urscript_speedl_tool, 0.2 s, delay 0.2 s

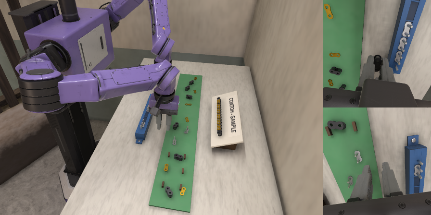R 7 573 619, -1 100 0, -99 -1 15, 22. L 4 565 812, 0 100 0, -98 0 22, 14. Base. Camera 643, 0 62 78, 100 0 0

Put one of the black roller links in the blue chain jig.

speedl(in_tool([0.012, -0.036, 0.049, -0.02, -0.01, -0.04]), a=5) # right
rq_move(195) # right
speedl(in_tool([0.020, 0.049, 0.024, -0.01, -0.02, -0.02]), a=5) # left
rq_move(230) # left
set_base([0.000, 0.000, 0.00])
